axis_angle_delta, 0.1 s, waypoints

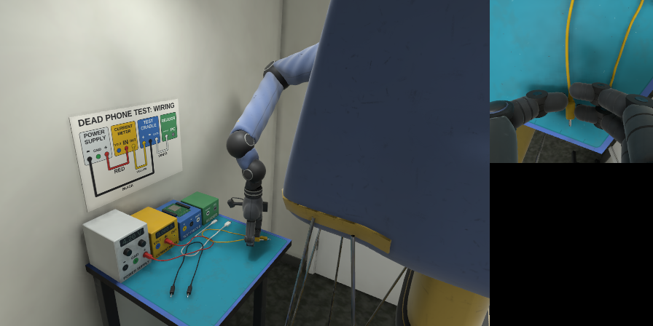R 417 -139 32, 1 -1 -100, 43 -90 2, 4, tips 0 -16 158, 15 7 161, -15 15 160. Camera -67 614 660, 53 -77 -35, -82 -57 1

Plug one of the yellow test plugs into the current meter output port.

position: 0.1 0.8 0.8; rotation: -0.11 -0.04 -0.99 11.9; gripper: 0.0; thumb: 0.0 0.4 -0.2; index: 0.0 -0.3 -0.1; middle: 0.0 -0.4 -0.2
